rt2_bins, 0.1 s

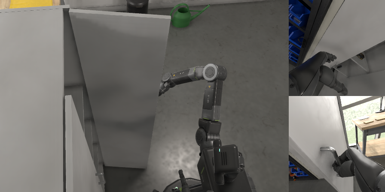R 289 -481 993, 20 77 -61, 97 -25 0, 0, tips 14 45 123, 22 49 125, 5 50 124, -13 58 121, -28 48 109. L 321 48 1414, 33 -88 -34, -85 -43 30, 96, tips 15 12 123, 21 -106 124, 4 -106 125, -13 -107 122, -28 -104 102. Camera 495 307 2476, -11 -51 -85, -99 15 4

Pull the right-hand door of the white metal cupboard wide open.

0 128 112 128 126 128 128 255 128 128 128 128 128 128 128 128 128 128 128 128 128 128 128 128 128 128 128 128 128 0 128 128 128 128 128 128 128 128 128 128 128 128 128 128 128
